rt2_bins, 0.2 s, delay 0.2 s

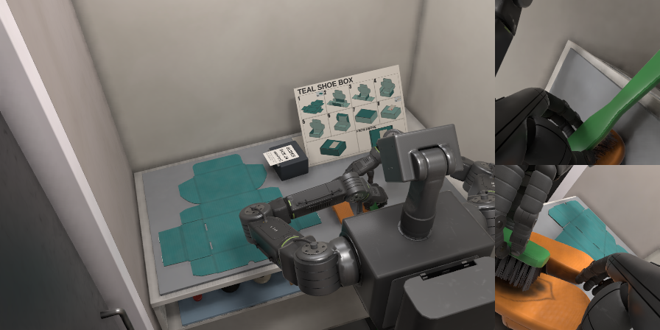R 528 -121 66, 0 16 -99, -1 99 16, 72, tips 12 -3 105, 18 82 105, 3 81 105, -11 82 102, -24 82 89. L 419 -119 75, 34 -5 -94, 4 100 -3, 22, tips 12 -25 104, 18 -60 105, 3 -60 103, -10 -58 102, -23 -59 92. Base. Camera -482 440 1203, 73 -13 -67, -26 -96 -9

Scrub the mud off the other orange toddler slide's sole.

0 128 128 128 128 128 128 87 128 137 128 128 118 128 128 118 128 128 120 128 129 120 131 128 128 128 128 128 128 232 128 128 128 128 128 128 128 128 128 128 128 128 128 128 128 128 128 128
